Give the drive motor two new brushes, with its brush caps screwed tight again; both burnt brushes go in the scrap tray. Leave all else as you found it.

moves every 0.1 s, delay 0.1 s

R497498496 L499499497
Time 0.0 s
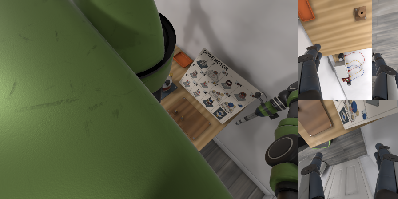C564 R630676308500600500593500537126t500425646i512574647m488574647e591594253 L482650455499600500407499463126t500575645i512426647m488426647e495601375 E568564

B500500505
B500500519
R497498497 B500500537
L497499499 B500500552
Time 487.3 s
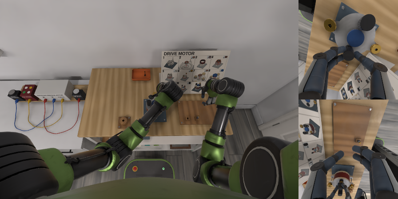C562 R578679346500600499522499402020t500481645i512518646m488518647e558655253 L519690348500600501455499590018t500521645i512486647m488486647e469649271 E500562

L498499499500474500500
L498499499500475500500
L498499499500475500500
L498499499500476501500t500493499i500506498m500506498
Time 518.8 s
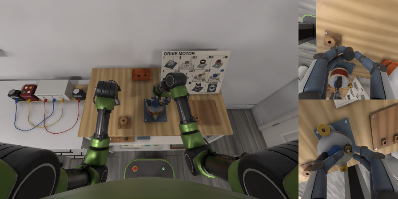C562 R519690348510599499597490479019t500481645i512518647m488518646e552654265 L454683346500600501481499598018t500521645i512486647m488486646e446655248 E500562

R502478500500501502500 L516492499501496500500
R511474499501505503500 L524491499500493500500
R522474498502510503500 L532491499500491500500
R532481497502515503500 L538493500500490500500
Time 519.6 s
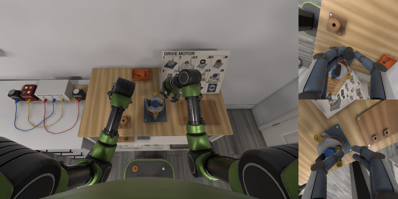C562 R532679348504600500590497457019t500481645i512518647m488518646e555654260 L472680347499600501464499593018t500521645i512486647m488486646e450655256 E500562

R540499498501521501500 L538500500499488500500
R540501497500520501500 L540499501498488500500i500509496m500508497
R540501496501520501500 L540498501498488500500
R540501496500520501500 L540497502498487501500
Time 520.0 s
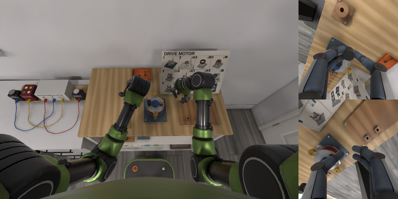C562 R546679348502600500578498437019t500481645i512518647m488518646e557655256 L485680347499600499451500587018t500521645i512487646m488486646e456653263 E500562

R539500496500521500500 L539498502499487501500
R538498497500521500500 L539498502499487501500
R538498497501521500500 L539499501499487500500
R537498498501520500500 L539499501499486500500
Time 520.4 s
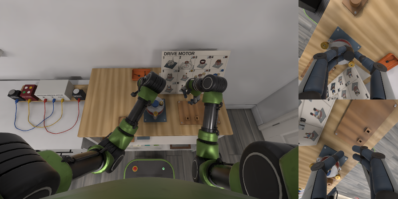C562 R557679347501600500563499422019t500481645i512518647m488518646e557655254 L497679348498600498440501580018t500521645i512487646m488486646e461651269 E500562

R536499498500520500500 L538500500500486500500
R536499498500520500500 L537502500500486501500
R535500497500520500500 L535504500500486501500
R532500497500518500500 L530507500500488500500
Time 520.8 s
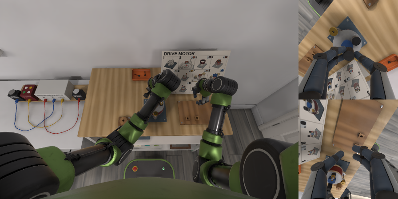C562 R571679347500600500540500408019t500481645i512518647m488518646e558655253 L511680349498600497427500568018t500521645i512487646m488486646e472646277 E500562

R526500497500515500500 L523510499500492500500
R518499498500511499500 L514510499500495500500
R511499498500507499500 L507508498
L502505499
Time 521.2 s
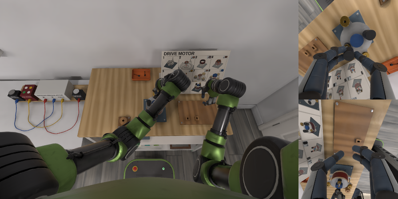C562 R579679346500600500525500403019t500481645i512518647m488518646e558655253 L518683349497600497421500561018t500521645i512487646m488486646e475644279 E500562

hold
hold
hold
hold
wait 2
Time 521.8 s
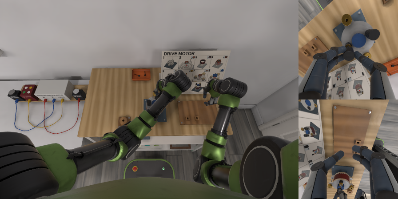C562 R580679346500600500522500403019t500481645i512518647m488518646e558655254 L519684349498600497420500560018t500521645i512487646m488486646e476644279 E500562

R498499499 L498499498
hold
L498499499
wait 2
L499500498501500500500t500490496i500508497
L499501497502499500500
L500502496503498500500
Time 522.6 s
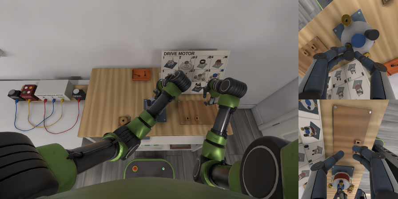C562 R580679346500600500522500403019t500481645i512518647m488518646e558655253 L519684349498600497420500560018t500521645i512487646m488486646e476644279 E500562

L500503496504498499500
L499504496504497499500
L499506497
L499506498501497500500
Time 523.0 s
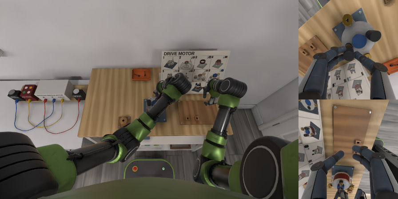C562 R580679346500600500522500403019t500481645i512518647m488518646e558655254 L519685348498600501418498558018t500521645i512487646m488486646e475645277 E500562

L500507499
R499499499 L500506499500497500500
L500506499
L499505499
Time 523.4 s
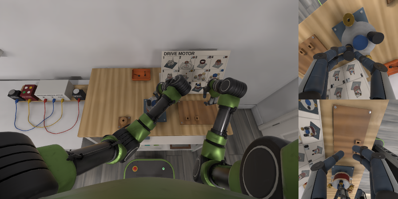C562 R580679346500600500522500403019t500481645i512518647m488518646e558655254 L520688348498600501417498555018t500521645i512487646m488486646e475645277 E500562

L499504499
L498503499
L498503499
L498503498
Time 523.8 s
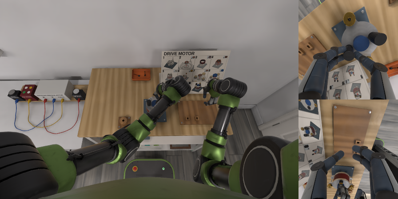C562 R580679346500600500522500403019t500481645i512518647m488518646e558655254 L520689348498600501416498555018t500521645i512487646m488486646e475645277 E500562

L499503499
L499504499
L499499499
hold
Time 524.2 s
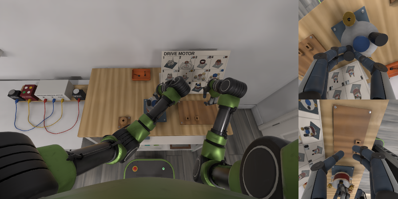C562 R580679346500600500522500403019t500481645i512518647m488518646e558655254 L519690348498600501416498555017t500521645i512488646m488487646e475645277 E500562

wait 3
L499499498
Lt500490498i500506498
L499499498500505500500
L499500498500512500500
L499501498500518500500
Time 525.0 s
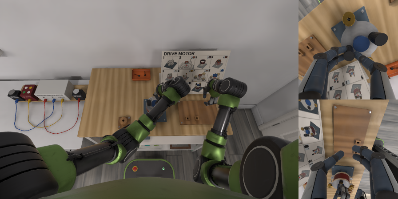C562 R580679346500600500522500403019t500481645i512518647m488518646e558655253 L519690348498600501419498559017t500521645i512487646m488487646e474646276 E500562

L499502498500521500500
L499502498500523500500
L499501498500523500500
L499501498500523500500
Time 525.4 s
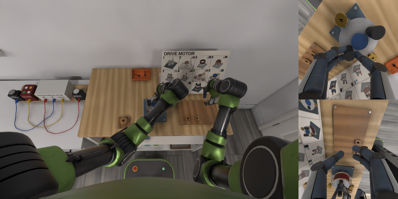C562 R580679346500600500522500403019t500481645i512518647m488518646e558655254 L519690348498600502436498577017t500521645i512487646m488487646e472648273 E500562

L499501498500522500500
L499501498500522500500
L499501498500523500500
L499501498500523500500
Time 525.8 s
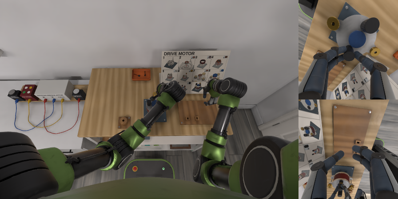C562 R580679346500600500522500403019t500481645i512518647m488518646e558655254 L519690348498600502455498589017t500521645i512488646m488487646e469649271 E500562

L499501498500523499500
L499501498500522499500
L499501498500522499500
L499500498500523500500
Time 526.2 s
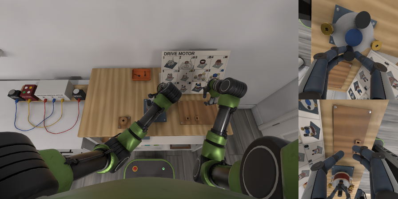C562 R580679346500600500522500403019t500481645i512518647m488518646e558655254 L519690348499600502482498598017t500521645i512488646m488487646e465651268 E500562

L499501498500523500500
L499501498500523500500
L499501498500522500500
L499501498500522500500
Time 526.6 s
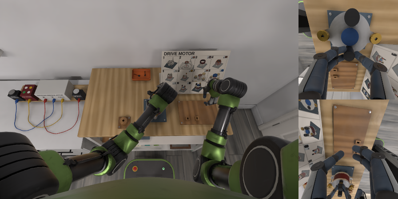C562 R580679346500600500522500403019t500481645i512518647m488518646e558655254 L519690348499600502508498600017t500522645i512488646m488487646e463652266 E500562

L499501499500522500500
L499501499500518499500
hold
hold
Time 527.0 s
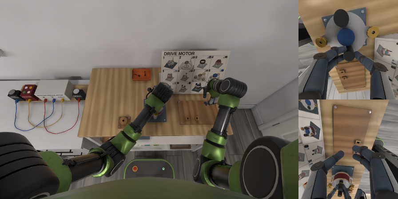C562 R580679346500600500522500403019t500481645i512518647m488518646e558655254 L518690348500600503529497596017t500521645i512487646m488487646e461652265 E500562

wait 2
Li500505499m500507498
Lt500496499i500502500m500503499
Lt500501500i500499500m500499500
Lt500502500i500498500m500498500
Lt500503500i500497500m500497500
Lt500504500i500496500m500496500
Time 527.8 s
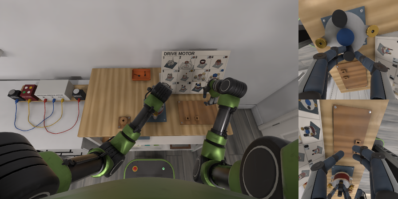C562 R580679347500600500522500403019t500481645i512518647m488518646e558655254 L518690348500600502530497595020t500523646i512486646m488486646e460652265 E500562

Lt500504500i500491500m500492500
hold
Lt500499500
Lt500497500
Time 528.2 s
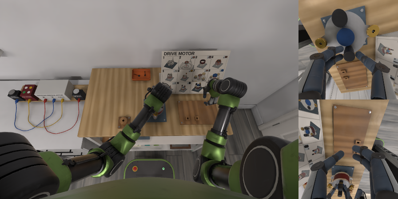C562 R580679347500600500522500403019t500481645i512518647m488518646e558655254 L518691348500600502530498596032t500528646i512478646m488478646e460652265 E500562

hold
L499499499
hold
L499499499500497500500
L499499499500493500500
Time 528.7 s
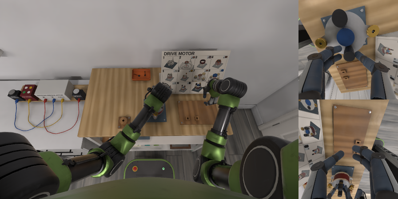C562 R580679346500600500522500403019t500481645i512518647m488518646e558655254 L518691348501600502529498596031t500525646i512476646m488477646e460652265 E500562

L499499499500486500500
L499499499500481500500
L499499499500477500500
L500499499500476500500
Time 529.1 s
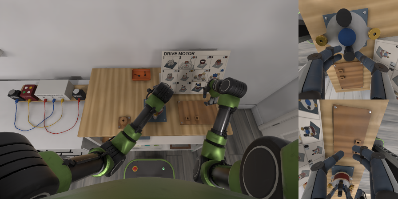C562 R580679347500600500522500403019t500481645i512518647m488518646e558655254 L518691348500600502514498599031t500524646i512476646m488477646e462652266 E500562

L500499500501475500500
L500498500501475500500
L499499499500475500500
L499498499500475500500
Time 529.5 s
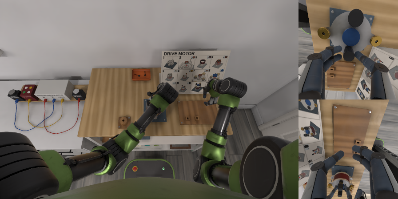C562 R580679346500600500522500403019t500481645i512518647m488518646e558655254 L518691348500600503489497599031t500524646i512476646m488477646e464651267 E500562

L499499499500476500500
L499499499500476500500
L499499499500475500500
L499499500500475500500
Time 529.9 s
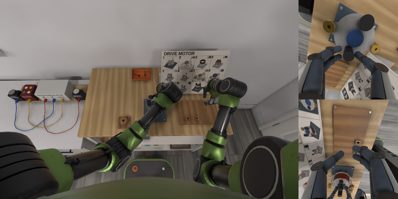C562 R580679346500600500522500403019t500481645i512518647m488518646e558655254 L519690348499600502458498591031t500524646i512476646m488477646e468649270 E500562

L499499500500475500500
L499499500500475500500
L499499499500475500500
L499499499500476500500
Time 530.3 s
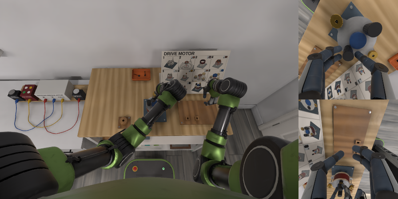C562 R580679346500600500522500403019t500481645i512518647m488518646e558655254 L519690348499600502434498575031t500524646i512476646m488477646e472648274 E500562

L499499499500478500500
L499499499500482500500
L499498499500487500500
hold
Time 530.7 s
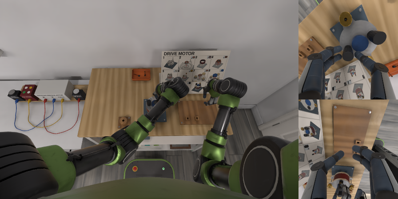C562 R580679346500600500522500403019t500481645i512518647m488518646e558655254 L519690348499600502419498558031t500524646i512476646m488477646e474646276 E500562

hold
hold
hold
Lt500495500i500505500m500504500
hold
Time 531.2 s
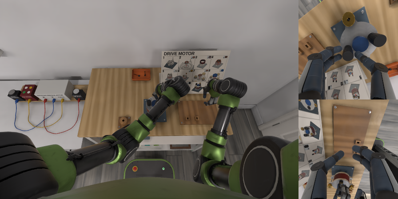C562 R580679346500600500522500403019t500481645i512518647m488518646e558655254 L519690348498600502415498553031t500524646i512476646m488477646e474646277 E500562

Lt500495500m500504500
Lt500494500i500505500m500504500
Lt500500499i500504500m500504500
Li500504500m500501500
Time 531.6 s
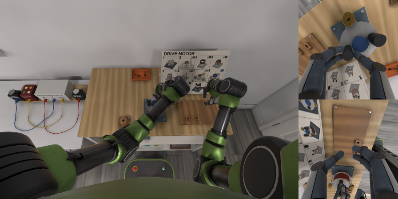C562 R580679346500600500522500403019t500481645i512518647m488518646e558655253 L519690348498600502415498553021t500520646i512482646m488481647e475646277 E500562

Lt500501499i500505500m500499500
Lt500499500i500500499m500501500
Lt500494499i500502499m500504499
Lt500492497i500503498m500506498
Lt500494498i500503499m500504499
Lt500494498i500504499m500505499
Lt500493498i500505498m500506498
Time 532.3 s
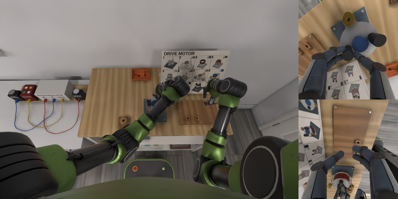C562 R580679346500600500522500403019t500481645i512518647m488518646e558655253 L519690348498600502415498553019t500519645i512484646m488482647e475646277 E500562

L499499499501503500500
L499499499501508500500
L499499499500514500500
L499499499500520500500
L499500499500523500500
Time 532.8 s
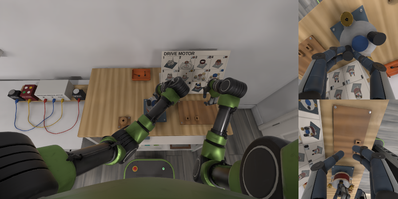C562 R580679346500600500522500403019t500481645i512518647m488518646e558655254 L519690348499600502421498561019t500519645i512485646m488483646e473647275 E500562

L499499499500524500500
L500500499500525500500
L500499499500525500500
L500499499501525500500
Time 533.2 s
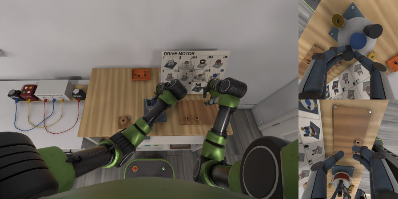C562 R580679346500600500522500403019t500481645i512518647m488518646e558655254 L519690348499600502438498579019t500519645i512485646m488483646e471648273 E500562

L500499499501525500500t500492497m500506498
L500499499500525500500i500504499m500505498
L500499498500525500500
L500499498500525500500
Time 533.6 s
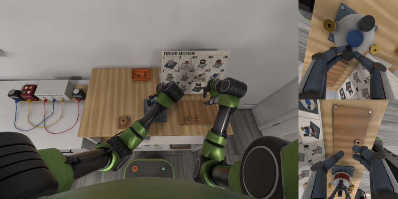C562 R580679346500600500522500403019t500481645i512518647m488518646e558655254 L519690348499600502464497593019t500519645i512485646m488483646e467650270 E500562

L500499498500525500500t500491497i500505499m500506498
L500499498500526500500t500490497i500506499m500507498
L500500498500526500500i500506498
L500500499500525500500
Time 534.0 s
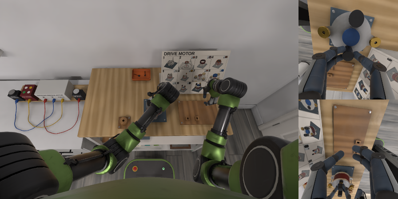C562 R580679346500600500522500403019t500481645i512518647m488518646e558655253 L519690348499600502496498600018t500520645i512485646m488483646e464651267 E500562

L500500499500525500500
L500499499500522499500
L500499499500519499500
L500499498500513499500
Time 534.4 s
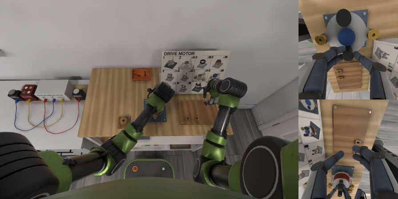C562 R580679346500600500522500403019t500481645i512518647m488518646e558655253 L518690349500600502523498597018t500519645i512485646m488483646e461652266 E500562

hold
Lt500491497i500505498m500506498
Lt500490497i500506498m500507498
hold
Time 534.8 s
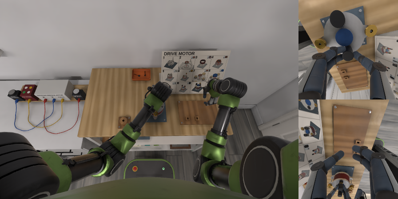C562 R580679346500600500522500403019t500481645i512518647m488518646e558655253 L518690349500600502532498595018t500519645i512485646m488483646e461652265 E500562

hold
Lt500493498i500504499m500505499
Lt500498500i500501500m500501500
Lt500501500i500499500m500499500
L500500498t500502500i500498500m500498500
Lt500503500i500496500m500496500
L500500499t500503500i500496500
hold
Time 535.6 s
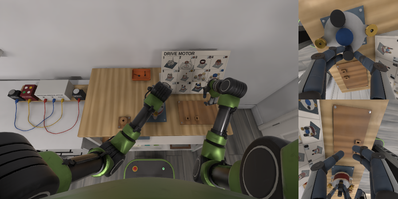C562 R580679346500600500522500403019t500481645i512518647m488518646e558655254 L519690349501600502531498595024t500523646i512482646m488480647e461652265 E500562

Li500496500m500498500
Lm500498500
Li500497500
hold
Lm500499500
L499499499500499500500i500499500
L499499499500495500500
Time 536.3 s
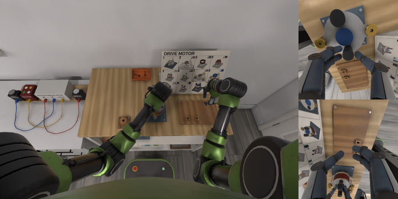C562 R580679347500600500522500403019t500481645i512518647m488518646e558655254 L519690349500600502531498595030t500524646i512477646m488477647e461652265 E500562

L499499499500489500500
L499499499501483500500
L499499499501479500500
L499499499500476500500
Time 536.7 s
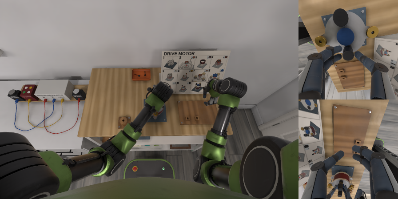C562 R580679346500600500522500403019t500481645i512518647m488518646e558655254 L519690349500600502522498598031t500524646i512477646m488477647e461652266 E500562

L499499499500475500500
L499499499500475500500
L499499499500475500500
L499499499500475500500
